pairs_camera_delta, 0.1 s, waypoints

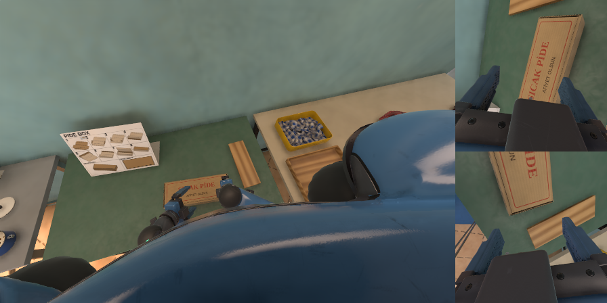R -7 177 716, -6 14 99, -15 -98 13, 93. L -169 211 675, 30 -26 92, 20 96 21, 94. Base. Camera 932, 0 -48 -88

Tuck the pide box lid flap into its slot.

done
